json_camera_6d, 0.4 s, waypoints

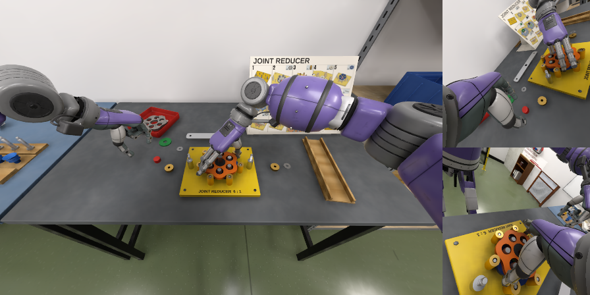R 13 45 476, 1 69 72, -86 38 -35, 96, tips 15 -3 124, 27 143 98, 3 127 121, -10 35 63. L -238 -4 429, 0 70 71, -53 60 -60, 28, tips 15 -17 125, 15 -77 126, 6 -43 74, -10 -40 66. Base. Head 0 45. Camera 418, 0 -71 -71
{"right": {"position": [0.013, 0.045, 0.476], "rotation": [0.518, 0.612, -0.598, -0.855, 0.381, -0.352], "gripper": 0.096, "thumb": [0.015, -0.003, 0.124], "index": [0.027, 0.143, 0.098], "middle": [0.003, 0.127, 0.121], "ring": [-0.010, 0.035, 0.063]}, "left": {"position": [-0.238, -0.004, 0.429], "rotation": [0.850, 0.374, -0.369, -0.526, 0.603, -0.599], "gripper": 0.028, "thumb": [0.015, -0.017, 0.125], "index": [0.015, -0.077, 0.126], "middle": [0.006, -0.043, 0.074], "ring": [-0.010, -0.040, 0.066]}, "base": [0.000, 0.000, 0.000], "head": [-0.001, 0.785]}

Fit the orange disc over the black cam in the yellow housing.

{"right": {"position": [0.013, 0.045, 0.475], "rotation": [0.518, 0.612, -0.598, -0.855, 0.380, -0.352], "gripper": 0.096, "thumb": [0.014, -0.002, 0.125], "index": [0.027, 0.144, 0.096], "middle": [0.003, 0.131, 0.119], "ring": [-0.010, 0.035, 0.064]}, "left": {"position": [-0.238, -0.004, 0.429], "rotation": [0.850, 0.375, -0.369, -0.526, 0.603, -0.599], "gripper": 0.028, "thumb": [0.015, -0.017, 0.125], "index": [0.015, -0.077, 0.126], "middle": [0.006, -0.044, 0.074], "ring": [-0.010, -0.040, 0.066]}, "base": [0.000, 0.000, 0.000], "head": [0.001, 0.784]}
